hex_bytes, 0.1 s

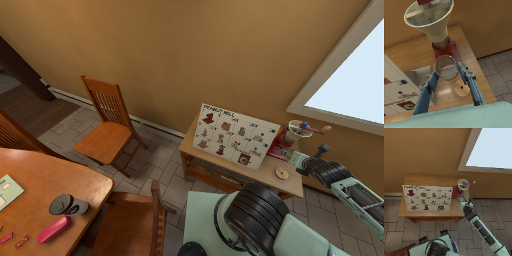R 515 614 301, 29 74 61, 90 0 -43, 55. Base. Head 5 52. Camera 764, 0 79 62, 100 0 0

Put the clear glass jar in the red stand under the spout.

79D8028CC81C8087E4A4E800800800800800
